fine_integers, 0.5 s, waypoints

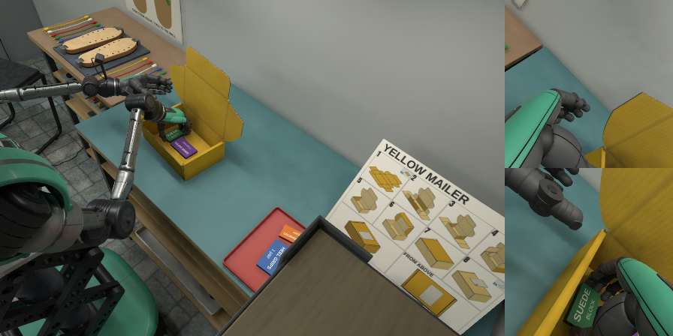R 535 40 18, 0 -1 -100, 100 1 0, 55, tips 16 11 125, 21 82 126, 4 82 125, -13 76 122, -27 78 109. L 583 153 109, 38 -92 -10, -91 -40 15, 88, tips 15 5 124, 21 -99 125, 4 -98 126, -13 -99 122, -28 -99 105. Base. Camera 73 -651 826, 52 38 -76, 68 -73 10
53481,4042,1801,22089,22229,-204,5547,1559,1148,12452,2144,8197,12556,411,8192,12508,-1256,7619,12191,-2712,7841,10940,58316,15262,10947,16271,-9095,13274,8844,1471,479,12419,2129,-9883,12505,376,-9848,12569,-1291,-9882,12206,-2825,-9886,10519,0,0,0

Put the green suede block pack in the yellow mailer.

53491,4052,1665,22095,22222,-207,6312,1580,740,12464,2155,8593,12545,404,8597,12526,-1258,7998,12190,-2716,8227,10943,58304,15289,10939,16275,-9097,13276,8857,1452,426,12464,2099,-9873,12480,373,-9850,12565,-1292,-9891,12206,-2843,-9856,10528,17,-1,1
